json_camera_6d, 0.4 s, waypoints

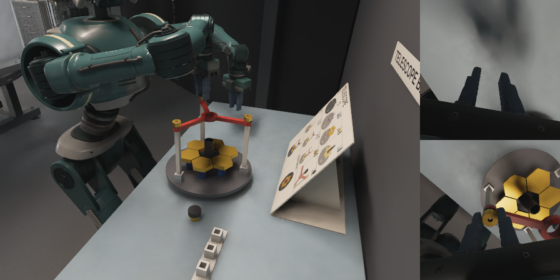R -24 -145 953, 1 87 48, 65 36 -67, 23. L 102 -137 1188, -1 87 50, 65 38 -65, 28. Base. Camera 1382, 1 -87 -50
{"right": {"position": [-0.024, -0.145, 0.953], "rotation": [0.760, -0.319, 0.566, 0.650, 0.365, -0.667], "gripper": 0.023}, "left": {"position": [0.102, -0.137, 1.188], "rotation": [0.756, -0.319, 0.572, 0.655, 0.383, -0.651], "gripper": 0.028}, "base": [0.000, 0.000, 0.000]}

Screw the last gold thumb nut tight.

{"right": {"position": [-0.024, -0.145, 0.952], "rotation": [0.991, -0.070, 0.118, 0.137, 0.476, -0.869], "gripper": 0.000}, "left": {"position": [0.102, -0.137, 1.188], "rotation": [0.753, -0.325, 0.572, 0.658, 0.385, -0.647], "gripper": 0.028}, "base": [0.000, 0.000, 0.000]}
